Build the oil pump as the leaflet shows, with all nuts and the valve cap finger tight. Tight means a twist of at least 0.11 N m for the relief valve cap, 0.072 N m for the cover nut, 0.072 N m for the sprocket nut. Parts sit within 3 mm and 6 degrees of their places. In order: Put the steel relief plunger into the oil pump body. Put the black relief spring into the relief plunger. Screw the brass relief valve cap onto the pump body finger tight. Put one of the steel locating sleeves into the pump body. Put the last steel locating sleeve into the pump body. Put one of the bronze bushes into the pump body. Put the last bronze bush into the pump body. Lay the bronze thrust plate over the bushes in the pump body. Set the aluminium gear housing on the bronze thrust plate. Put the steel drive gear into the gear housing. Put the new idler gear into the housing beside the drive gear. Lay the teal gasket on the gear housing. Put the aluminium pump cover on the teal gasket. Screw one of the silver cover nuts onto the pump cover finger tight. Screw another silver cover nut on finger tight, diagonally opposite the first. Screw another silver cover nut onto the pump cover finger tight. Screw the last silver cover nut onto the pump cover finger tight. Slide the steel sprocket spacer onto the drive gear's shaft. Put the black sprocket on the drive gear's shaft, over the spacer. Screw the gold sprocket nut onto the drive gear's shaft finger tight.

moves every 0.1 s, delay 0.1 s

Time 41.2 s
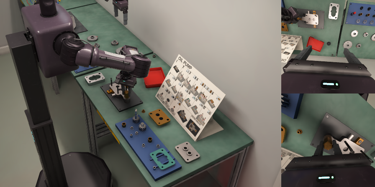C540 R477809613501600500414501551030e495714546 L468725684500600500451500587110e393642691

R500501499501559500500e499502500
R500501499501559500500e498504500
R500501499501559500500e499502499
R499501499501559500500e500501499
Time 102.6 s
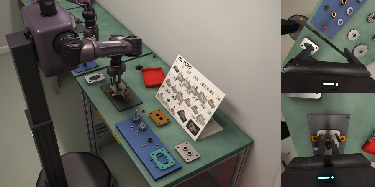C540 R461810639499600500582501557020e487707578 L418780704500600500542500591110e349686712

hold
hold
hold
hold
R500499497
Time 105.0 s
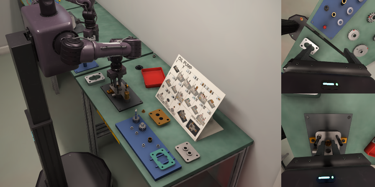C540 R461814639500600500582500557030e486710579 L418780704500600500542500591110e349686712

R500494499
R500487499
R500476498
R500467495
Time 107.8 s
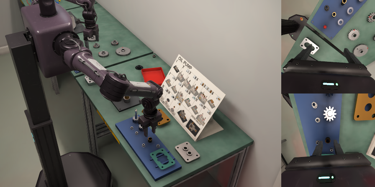C540 R509809530500600500584500554036e472694484 L418779704500600500542499591110e349686712

R499504500
R499501500
hold
hold
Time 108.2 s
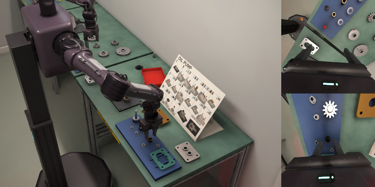C540 R510811529500600500584500554036e473694485 L418780704500600500542500591110e349686712

hold
hold
R499499501
R498499502
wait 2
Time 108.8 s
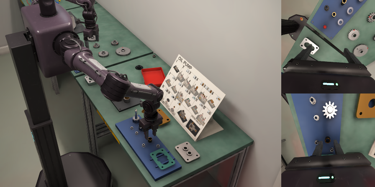C540 R510811530500600500584500554036e473695485 L418780704500600500542500591110e349686712

hold
R499502500
R498505500
R498508500
R498510500
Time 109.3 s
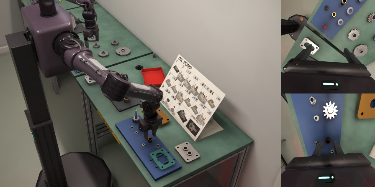C540 R509813530500600500584500554036e473695485 L418780704500600500542500591110e349686712

R498509500
R499506500
hold
hold
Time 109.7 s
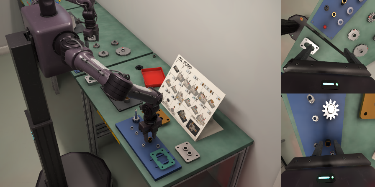C540 R509817530500600500584500554036e475696487 L418780704500600500542500591110e349686712

R498499499500500500463
hold
R499500500
hold
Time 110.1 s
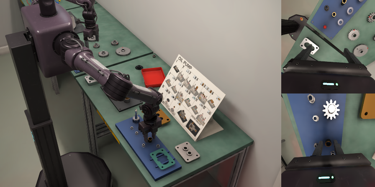C540 R509817530500600500584500554036e475696487 L418780704500600500542500591110e349686712

hold
hold
hold
hold
R499494500
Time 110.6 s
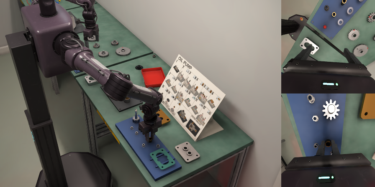C540 R509817530500600500584500554020e475696487 L418780704500600500542500591110e349686712

R498488502
R495481509
R491476518
R487473528
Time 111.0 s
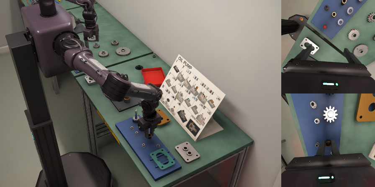C540 R507809534500600500584500554020e473695485 L418779704500600500542499591110e349686712

R483473537
R481474542
R480476545
R480479546
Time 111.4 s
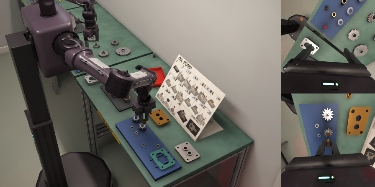C540 R500798553500600500584500554020e479694491 L418780704500600500542500591110e349686712

R479482546500500500500e526496532
R478487546e527496537
R478492547e526500543
R478496549e525501549
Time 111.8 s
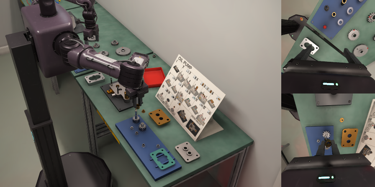C540 R491792574501600500584500554020e490693507 L418780704500600500542500591110e349686712

R478498550
R478500549
R477501549
R477501549
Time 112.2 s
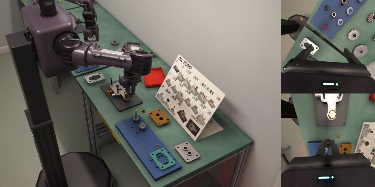C540 R481792596500600500584500554020e498695531 L418780704500600500542500591110e349686712

R478502548e502506556
R479503548e497506556
R479506547e493508553
R480511542
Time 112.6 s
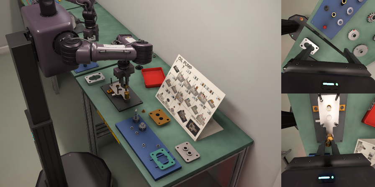C540 R473794616500600499584500554020e498697549 L418780704500600500542500591110e349686712

R484516535
R489522524
R493525514
R497523506
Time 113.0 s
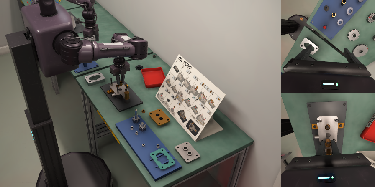C540 R466802630500600499584500554020e493703567 L418780705500600500542500591110e349686712

R499519501
R499513499
R500507499
R500502498
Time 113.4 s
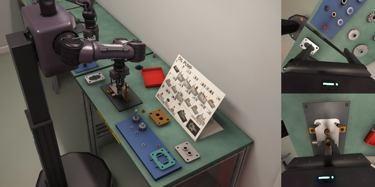C540 R466810632500600500584500554020e491708570 L418780704500600500542500591110e349686712

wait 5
R500500498
hold
R500499498
R500499498
hold
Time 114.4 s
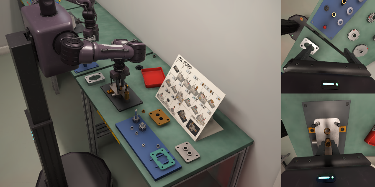C540 R466810631500600500584500554020e491709570 L418780704500600500542500591110e349686712

hold
R498500499
R497501499
R498503499
R499504499
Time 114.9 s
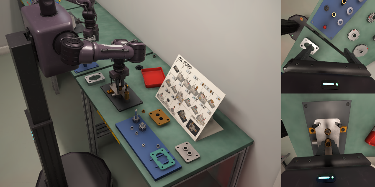C540 R466811631500600500584500554020e491709570 L418780704500600500542500591110e349686712

R499505499
R499505499
R500505498
R500505498
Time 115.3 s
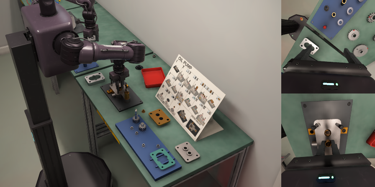C540 R465813632500600500584500554020e490711570 L418780704500600500542500591110e349686712

R500505498
hold
hold
R500501498500500500510
hold
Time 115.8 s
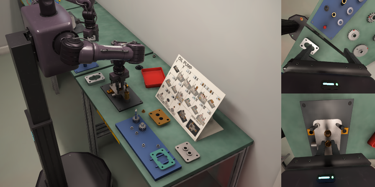C540 R465815632500600500584500554020e490711570 L418780704500600500542500591110e349686712

hold
hold
hold
hold
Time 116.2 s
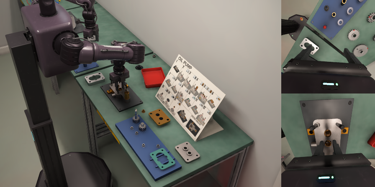C540 R466815631500600500584500554030e490711570 L418780704500600500542500591110e349686712

R499500498
R499494499
R499485499e502490502
R501472498e505483499
R503463496500500500503e507480494
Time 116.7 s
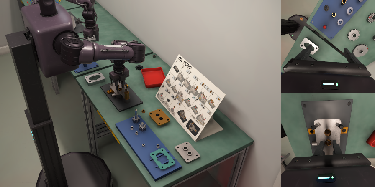C540 R466810631500600500584500554030e491707570 L418780704500600500542500591110e349686712

R508461490e509478488
R515464483500501500514e511475480
R524475475e511479473
R531488469500501500520e510485466
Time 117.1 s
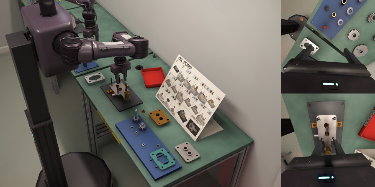C540 R471794626500600500585499553044e496697560 L418780704500600500542500591110e349686712

R536500463
R539507461500501500526
R539511461
R538512461500501500523
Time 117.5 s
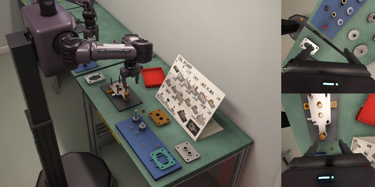C540 R485794613500600500585500552079e498695546 L418780704500600500542500591110e349686712

R538512461e499497469
R539512461500501500511
R539512462
R539513461500501500500
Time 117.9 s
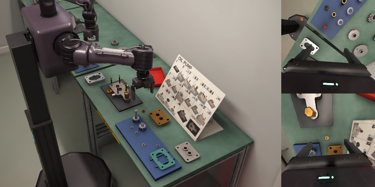C540 R502800596500600500586500551110e498695531 L418780704500600500542500591110e349687712

R536514463
R532514467500501499500
R524515475
R516514483
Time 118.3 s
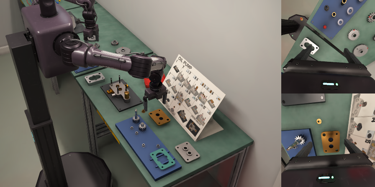C540 R520807578500600500587500550110e495697521 L418780704500600500542500591110e349687712

R508511491e501503505
R502507497
R500503500
R499501499500501500500
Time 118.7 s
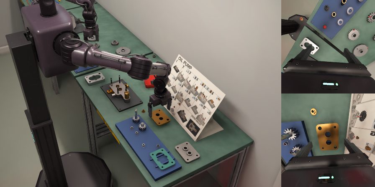C540 R523812575500600500587500550110e496698522 L418780704500600500542500591110e349686712

hold
R499499499
hold
hold
R499499500
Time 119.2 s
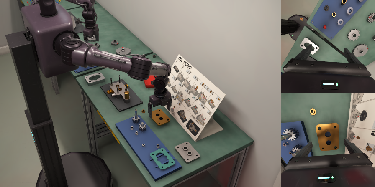C540 R523812575500600500587500549110e495698522 L418780704500600500542500591110e349686712

hold
R499499500
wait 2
R499504500
R499508500
R499514500
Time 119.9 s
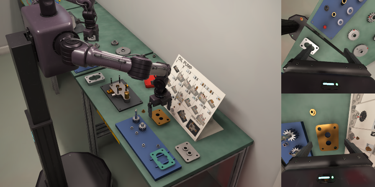C540 R523812576500600500587500549110e496698522 L418780704500600500542500591110e349686712

R500519500
R499517499500499500500
R499511499
hold
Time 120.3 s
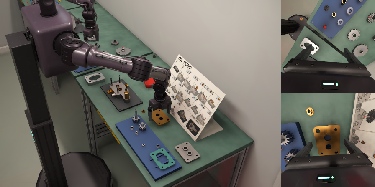C540 R523820576500600500587500550110e496702525 L418780704500600500542500591110e349686712

hold
R499499499500500500460
R500500499500500500460
R500500500500500500460
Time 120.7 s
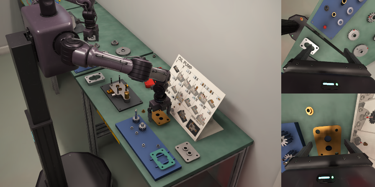C540 R523821576500600500587500550110e496703526 L418780704500600500542500591110e349686712

hold
R499499499500500499460
R499499499500500499460
R499499499500500500490
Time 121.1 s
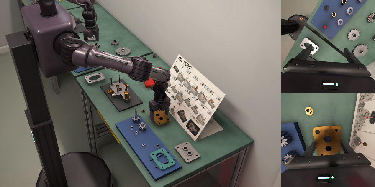C540 R523821576500600500587500550083e496703526 L418780704500600500542500591110e349686712

R499499499500500500490
R499499499501500500490
hold
hold
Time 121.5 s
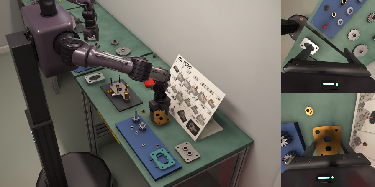C540 R523821576500600500587500550083e496703526 L418780704500600500542500591110e349686712

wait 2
R498494500
R497489501
R493481507
R485475513
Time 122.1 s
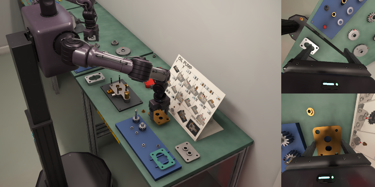C540 R523819576500600500587500550083e496701524 L418780704500600500542500591110e349686712

R477474521e503491507
R470476528e504492514
R465479533e505494521
R464481535
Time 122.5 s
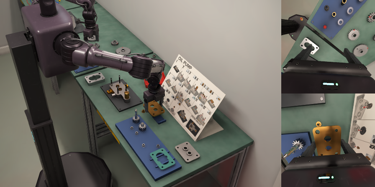C540 R512809587500600500587500550083e497698528 L418779704500600500542500591110e349686712

R463482535
R463482535
R462484534
R462485534
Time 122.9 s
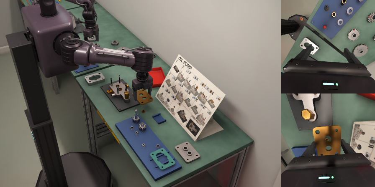C540 R498802601500600500587500550083e498698536 L418780704500600500542500591110e349686712

R462486535e498500541
R462487535e496499542
R462488535e493500543
R463490534
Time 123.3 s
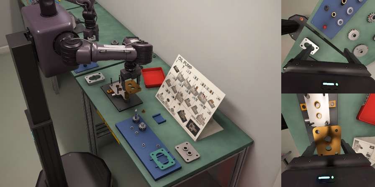C540 R481797618500600500587500550083e497698552 L418780704500600500542500591110e349686712

R467494531
R472498525
R480502518
R487504510
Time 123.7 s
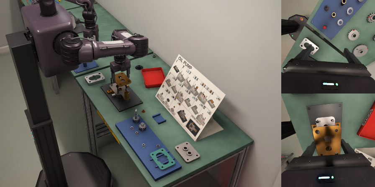C540 R465795633500600500587500550083e492700570 L418780705500600500542500591110e349686712

R494505503
R498504499
hold
hold
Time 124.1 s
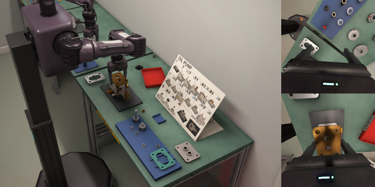C540 R463798635500600500587500550083e491702572 L418780704500600500542500591110e349686712

hold
hold
hold
hold
hold
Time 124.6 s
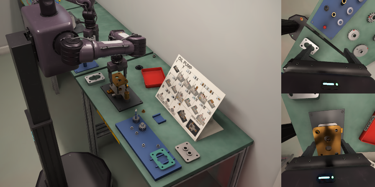C540 R463798635500600500587500550083e491702572 L418780704500600500542500591110e349686712

hold
R500498499
R500498499499500500500
R500499499499499500500
R500501499
R500503499
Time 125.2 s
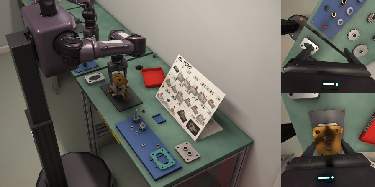C540 R463799635500600499586500551083e491702573 L418780704500600500542500591110e349686712

R500503499
R500503498
R500503498
R500504498
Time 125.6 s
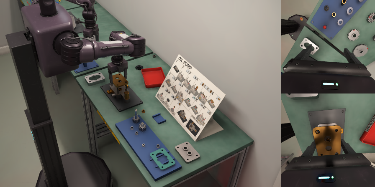C540 R463801635500600499586501551083e490703573 L418780704500600500542500591110e349686712

R500503498
R500503498
R500503498
R500504498
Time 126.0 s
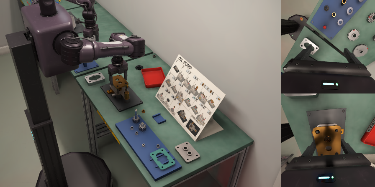C540 R463804635500600499586501550083e490705573 L418780704500600500542500591110e349686712

R500504499
R500503499
R500503498
R500503498
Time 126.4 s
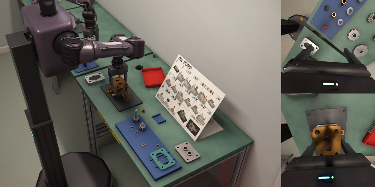C540 R463806635500600499586501550083e489706574 L418780704500600500542500591110e349686712

R500503498
R500503498
R500503498
R500503498
